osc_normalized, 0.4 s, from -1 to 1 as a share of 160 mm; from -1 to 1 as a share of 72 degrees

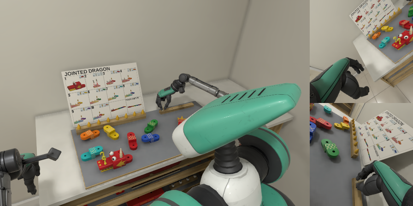R 694 -335 53, 1 1 -100, 73 68 1, 5, tips 15 35 125, 25 53 126, 6 57 126, -10 40 66, -22 39 59. L 522 404 172, 0 0 -100, -94 34 0, 49, tips 15 -15 125, 24 -79 126, 6 -78 125, -10 -40 66, -21 -39 60. Base. Camera -4 438 726, 60 -60 -53, -68 -73 6

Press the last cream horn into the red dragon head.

[-0.034, 0.095, 0.252, 0.000, 0.000, 0.000, 0.99, 0.003, 0.040, -0.008, -0.009, 0.000, -0.008, -0.001, -0.029, -0.009, 0.001, 0.000, -0.024, 0.004, 0.003, -0.022, 0.000, 0.000, 0.000, 0.000, 0.000, 0.000, -0.02, 0.000, 0.000, 0.000, 0.000, 0.000, 0.000, 0.000, 0.000, 0.000, 0.000, 0.000, 0.000, 0.000, 0.000, 0.000, 0.000, 0.000, 0.000]
